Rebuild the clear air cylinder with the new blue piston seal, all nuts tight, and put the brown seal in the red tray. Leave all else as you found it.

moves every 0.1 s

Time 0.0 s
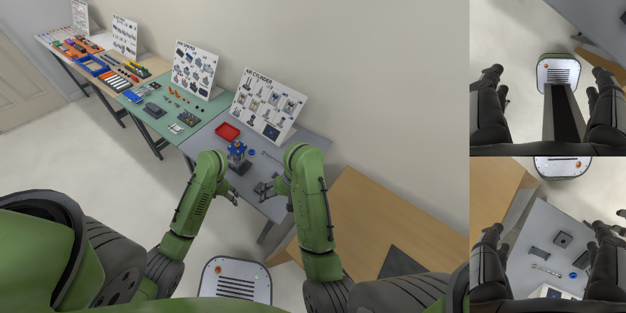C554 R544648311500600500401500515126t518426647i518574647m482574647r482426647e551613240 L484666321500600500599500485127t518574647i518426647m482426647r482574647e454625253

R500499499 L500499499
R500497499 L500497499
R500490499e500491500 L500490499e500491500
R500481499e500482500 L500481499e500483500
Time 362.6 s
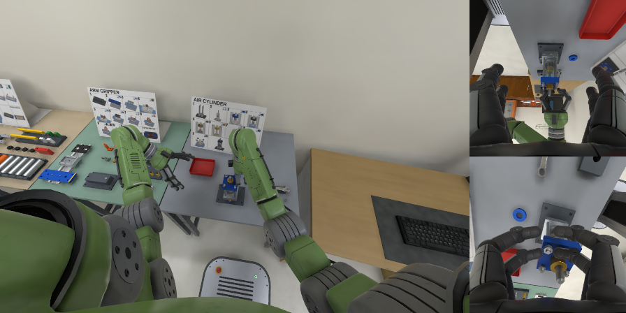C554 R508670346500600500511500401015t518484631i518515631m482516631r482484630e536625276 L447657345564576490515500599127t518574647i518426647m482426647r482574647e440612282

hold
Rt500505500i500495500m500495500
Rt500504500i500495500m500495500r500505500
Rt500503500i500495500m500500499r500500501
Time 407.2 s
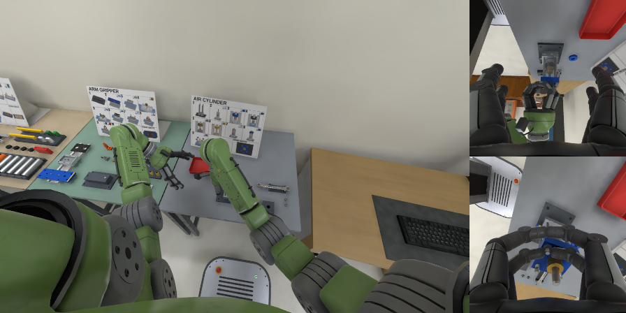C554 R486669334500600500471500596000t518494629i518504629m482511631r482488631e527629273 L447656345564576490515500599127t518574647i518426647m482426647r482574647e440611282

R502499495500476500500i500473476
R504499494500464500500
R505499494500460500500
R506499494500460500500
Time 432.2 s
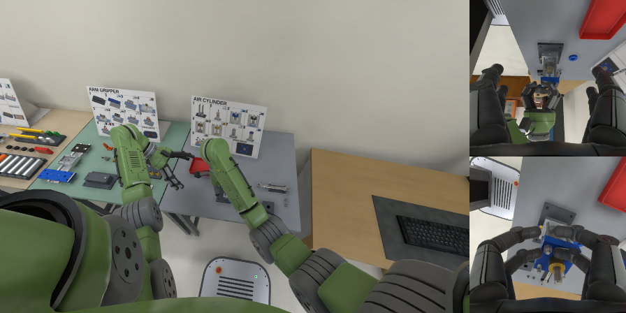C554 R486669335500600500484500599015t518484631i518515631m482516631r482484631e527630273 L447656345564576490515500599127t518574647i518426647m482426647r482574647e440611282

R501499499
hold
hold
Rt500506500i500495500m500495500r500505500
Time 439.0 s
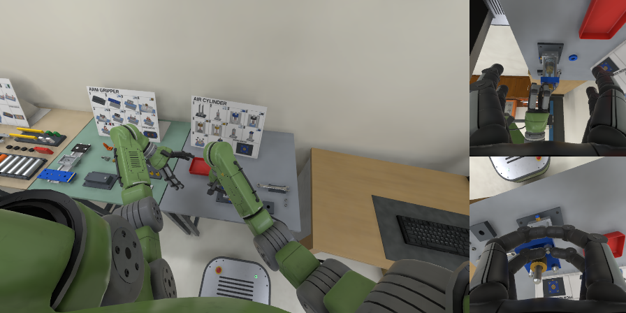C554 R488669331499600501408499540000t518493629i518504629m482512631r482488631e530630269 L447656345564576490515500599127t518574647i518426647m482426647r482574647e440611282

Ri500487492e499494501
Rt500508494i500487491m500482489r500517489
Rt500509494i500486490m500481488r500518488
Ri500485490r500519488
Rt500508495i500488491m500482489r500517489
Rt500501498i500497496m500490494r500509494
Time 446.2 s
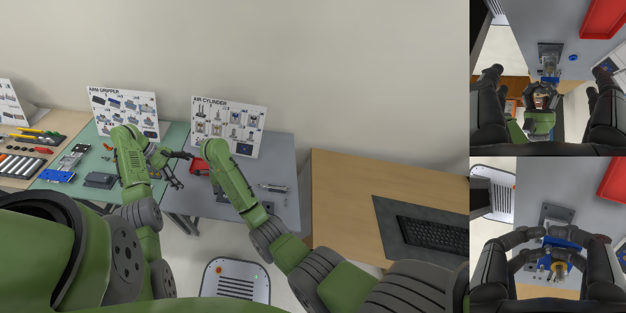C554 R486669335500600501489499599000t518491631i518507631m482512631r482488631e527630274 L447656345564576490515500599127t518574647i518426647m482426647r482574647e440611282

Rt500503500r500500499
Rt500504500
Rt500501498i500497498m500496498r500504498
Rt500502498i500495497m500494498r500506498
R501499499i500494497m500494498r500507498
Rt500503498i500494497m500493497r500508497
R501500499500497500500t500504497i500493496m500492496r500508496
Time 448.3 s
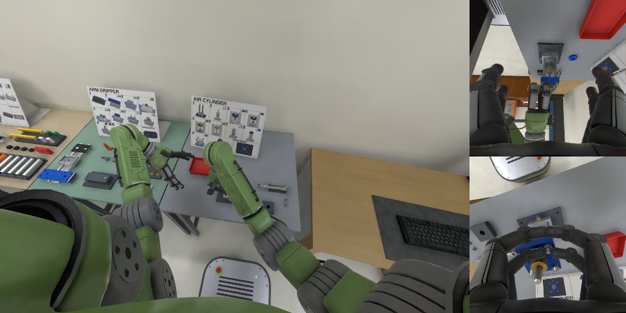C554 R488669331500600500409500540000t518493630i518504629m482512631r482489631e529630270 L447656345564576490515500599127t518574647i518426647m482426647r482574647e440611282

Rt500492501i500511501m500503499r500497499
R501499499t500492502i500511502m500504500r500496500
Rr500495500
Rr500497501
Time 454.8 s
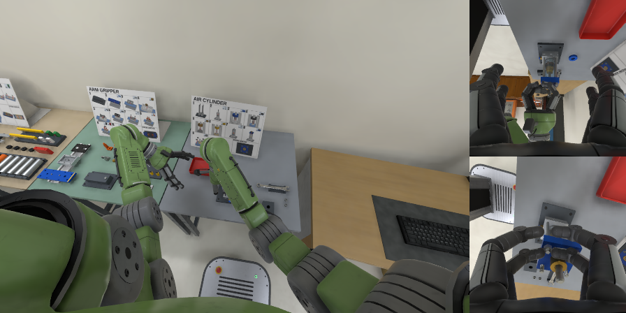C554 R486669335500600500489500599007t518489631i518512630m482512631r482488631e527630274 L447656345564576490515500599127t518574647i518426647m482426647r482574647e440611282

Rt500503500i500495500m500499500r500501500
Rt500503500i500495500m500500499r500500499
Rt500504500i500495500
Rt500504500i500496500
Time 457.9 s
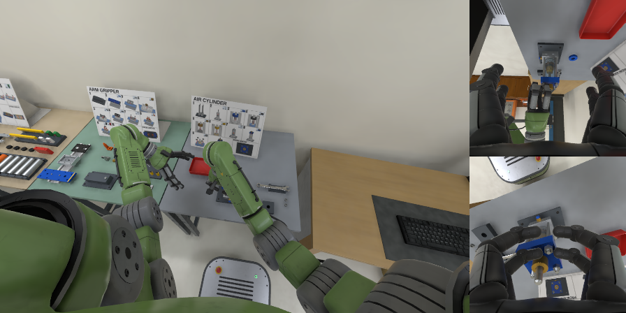C554 R488669331500600500410500544014t518484630i518515630m482516630r482484630e529630270 L447656345564576490515500599127t518574647i518426647m482426647r482574647e440611282

R495498504500547500500m500499500
R495499504500548501500
R497499505500548501500
R499499505500545500500
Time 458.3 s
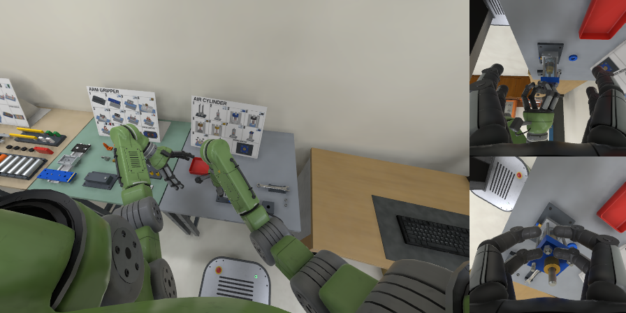C554 R486669334500600500463500593014t518484630i518515630m482515630r482485630e527630273 L447656345564576490515500599127t518574647i518426647m482426647r482574647e440611282

R500499503501530500500
hold
hold
hold
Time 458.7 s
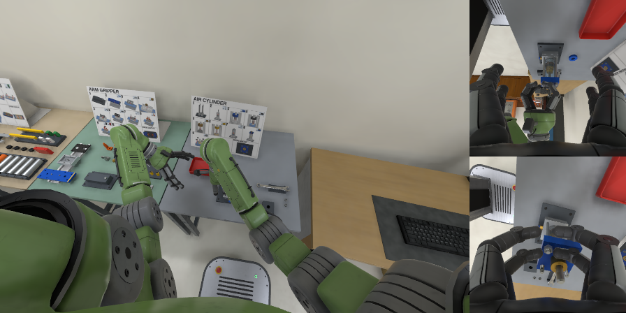C554 R486669335500600501489499599014t518484630i518515630m482515630r482485630e527630273 L447656345564576490515500599127t518574647i518426647m482426647r482574647e440611282

R501499499t500505500i500495500m500495500r500505500
R501499499500500500500
hold
Rt500504500i500495500m500498500r500505500
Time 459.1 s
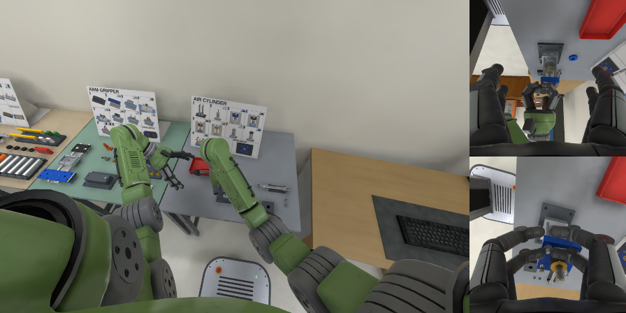C554 R486669335500600500489500599005t518489630i518510630m482512631r482488631e527630274 L447656345564576490515500599127t518574647i518426647m482426647r482574647e440611282

Ri500495500m500501500r500501500
R501500499t500504500i500495500m500501500r500500499
Rt500504500i500496500m500500499r500500499
Rt500504500
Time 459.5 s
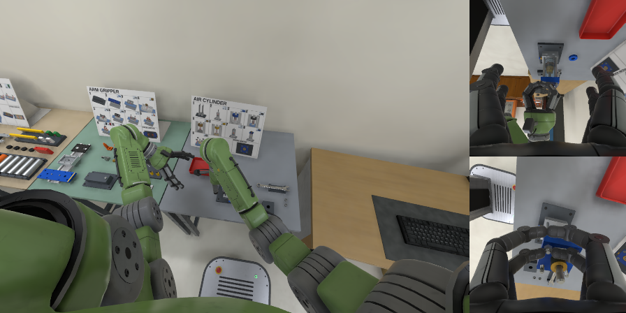C554 R486669335500600500489500599000t518493631i518506631m482512630r482488630e527630274 L447656345564576490515500599127t518574647i518426647m482426647r482574647e440611282

Rt500503497i500492495m500492496r500509496
Rt500510491i500482486m500481488r500519488
Rt500516485i500473476m500472479r500529478
Rt500518484i500473474m500470475r500531474
R502499497500489500500t500517485i500473476
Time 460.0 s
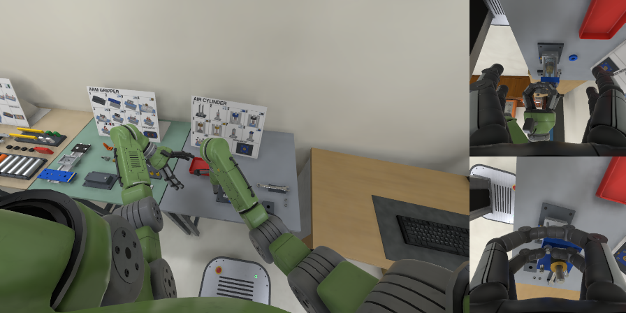C554 R486669335500600500488500599000t518495629i518504629m482512630r482488631e527630274 L447656345564576490515500599127t518574647i518426647m482426647r482574647e440611282

R503499495500471500500t500517486
R504499493500457500500
R505499493500452500500
R506499493500451500500
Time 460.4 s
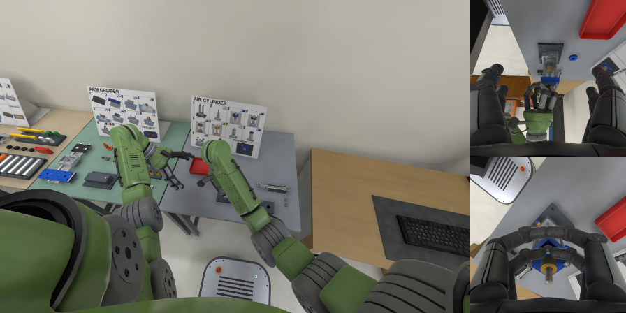C554 R487669333500600500434500575000t518495629i518504629m482512630r482488631e528630272 L448656345564576490515500599127t518574647i518426647m482426647r482574647e440611282

R507499494500451500500
R506499496500462500500
R504499498500480500500
hold
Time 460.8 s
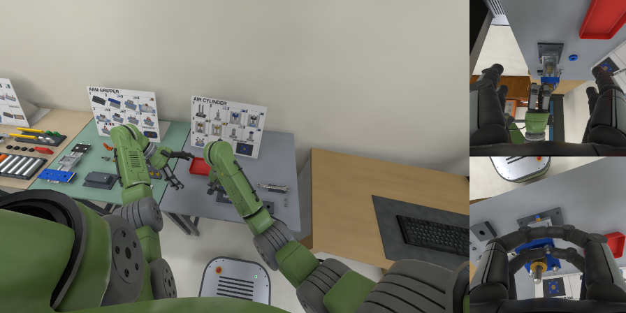C554 R488669331499600500408499539000t518495629i518504629m482512631r482488631e529630270 L447656345564576490515500599127t518574647i518426647m482426647r482574647e440611282

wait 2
Rt500515488i500476479m500472478r500528477
Rt500506494i500488490m500483488r500517488
Rt500494500i500505499m500497497r500502497
Rt500490502i500511502m500503500r500496500
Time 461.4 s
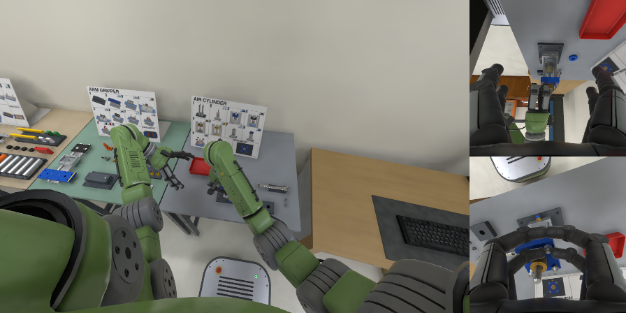C554 R488669331500600500408500540000t518493628i518504628m482512631r482488631e529630270 L448656345564576490515500599127t518574647i518426647m482426647r482574647e440611282

Rm500504500r500495500
Rm500505501r500495501
Rm500502501r500498501
hold
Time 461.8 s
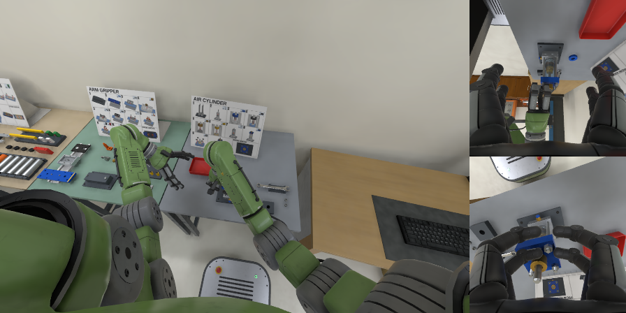C554 R488669331500600500408500540014t518484631i518515631m482516631r482484631e529630270 L447656345564576490515500599127t518574647i518426647m482426647r482574647e440611282

R499499499500511500500i500501500
R497500501500529500500r500501500
R496499503500543500500
R495499504500548500500
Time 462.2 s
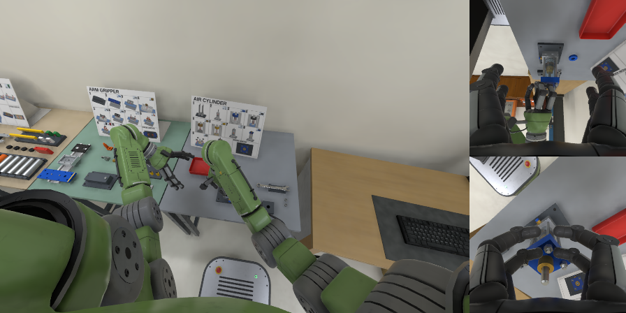C554 R487669333500600500434500575015t518484631i518515631m482516631r482485631e528630271 L447656345564576490515500599127t518574647i518426647m482426647r482574647e440611282

R496499505500549500500
R498499505500549500500
R499499504501538500500
R500499502501519501500
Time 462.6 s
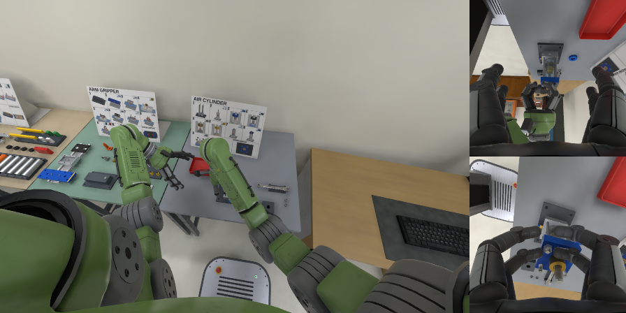C554 R486669335500600500484500599015t518484631i518515631m482516631r482485631e527630274 L448656345564576490515500599127t518574647i518426647m482426647r482574647e440611281

hold
hold
R501500498500500500500
hold
R501499499
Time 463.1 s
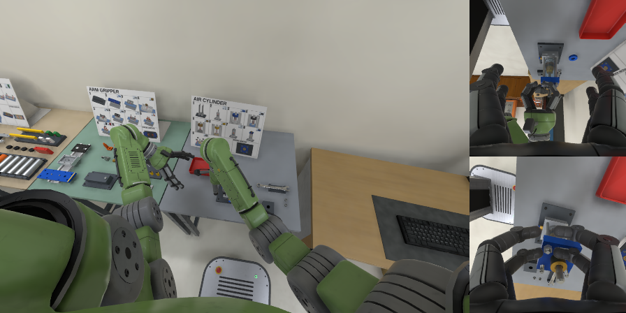C554 R486669335500600500489500599015t518484631i518515631m482516631r482485631e527631274 L447656345564576490515500599127t518574647i518426647m482426647r482574647e440611282

Rt500505500i500495500m500494500r500505500
hold
Rt500505500i500495500r500506500
Rt500504500i500495500m500494500r500501500
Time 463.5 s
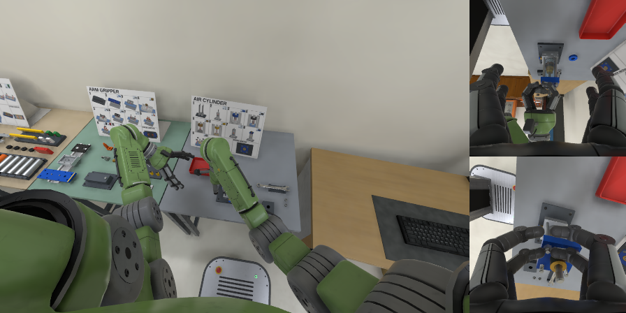C554 R486669335500600500489500599006t518489631i518511631m482511631r482488632e527630274 L447656345564576490515500599127t518574647i518426647m482426647r482574647e440611282

R501500498t500503500i500495500m500499499
Rt500504500i500495500r500500499
Rt500504500i500496500
Rt500500499i500499499m500498499r500502499
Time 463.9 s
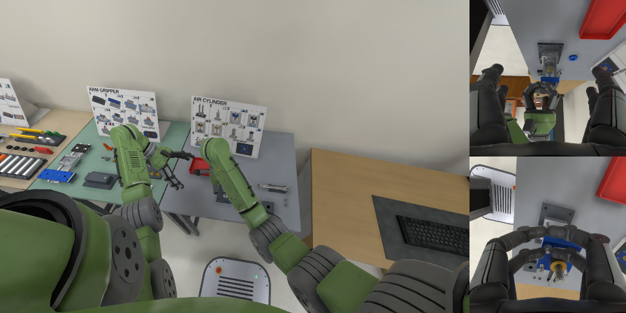C554 R486669335500600500489500599000t518493631i518507632m482511631r482488631e527631274 L447656345564576490515500599127t518574647i518426647m482426647r482574647e440611281

Rt500502497i500495496m500493496r500507496
Rm500493497r500507497
Ri500495497m500492496
Ri500495497m500491496r500508496
R502500497500490500500t500503498i500494496m500491495r500509495
R503500494500471500500i500493496m500490495
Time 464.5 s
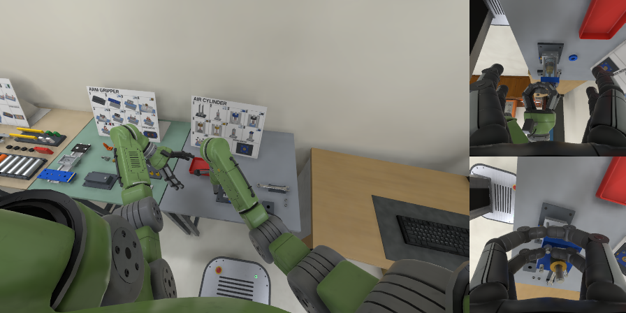C554 R486669335500600500484500599000t518493629i518505629m482512631r482488631e527631273 L447656345564576490515500599127t518574647i518426647m482426647r482574647e440611281

R504500492500457500500t500504497i500493496m500489494r500510494
R505500492500452500500i500492496m500488494r500511494
R506500493500451500500t500505497i500492495m500487493r500512493
R507500494500451500500i500491495r500513493
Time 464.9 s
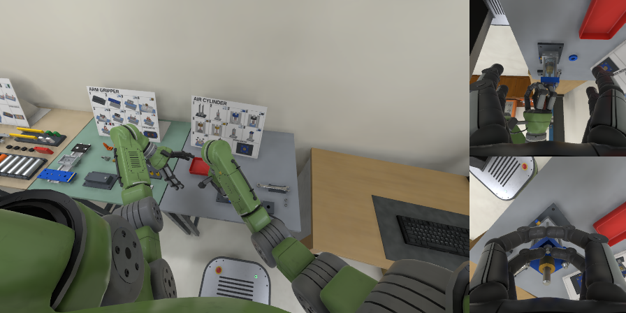C554 R487669332500600500428500569000t518493629i518504629m482512631r482488631e528631271 L448656345564576490515500599127t518574647i518426647m482426647r482574647e440611282

R506499495500462500500t500506496i500490494m500486492r500514492
R504499497500480500500m500485491
Rt500507496i500489493m500484491r500515491
Rm500483490
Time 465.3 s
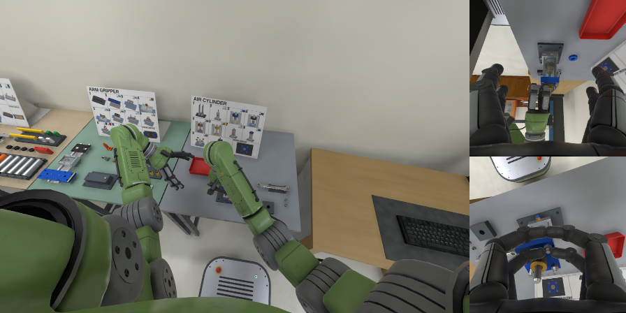C554 R488669331499600500408499539000t518493629i518504629m482512631r482488631e529630270 L447656345564576490515500599127t518574647i518426647m482426647r482574647e440611282

Rt500508495i500488492m500482489r500516490
Rt500506496i500490493m500484490r500515491
Rt500500499i500498498m500492495r500508495
Rt500494501i500508501m500500499r500499499
Rt500491502i500511502m500504500r500496500
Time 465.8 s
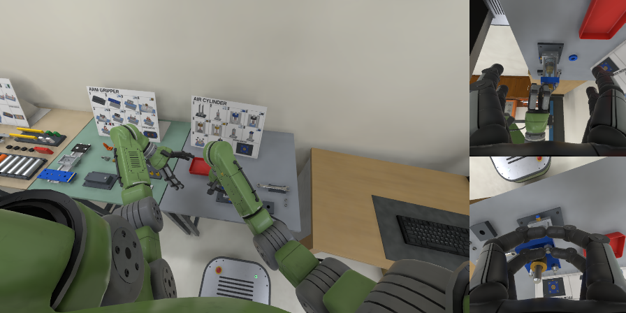C554 R488669331500600500408500540001t518490630i518507629m482512631r482488630e529630270 L447656345564576490515500599127t518574647i518426647m482426647r482574647e440611282

Rr500495500
Rt500496501i500506501m500504500r500496500
Rt500499500m500502500r500499500
hold
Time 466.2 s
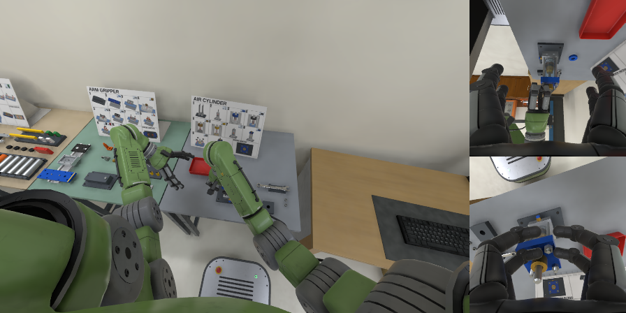C554 R488669331500600500408500540015t518484631i518515631m482516631r482484631e529630270 L447656345564576490515500599127t518574647i518426647m482426647r482574647e440611282

R500500500500510500500
R497500501500529500500
R496499503500543500500
R495499504500548500500e495497506 Le500501501
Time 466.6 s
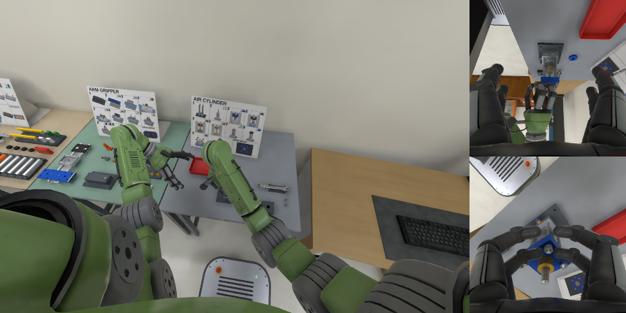C554 R487669333500600500434500575015t518484631i518515631m482516631r482485631e528631271 L447656345564576490515500599127t518574647i518426647m482426647r482574647e440611282

R496499505500549500500
R498499505500549500500
R499499504501538500500
R500499502501520501500
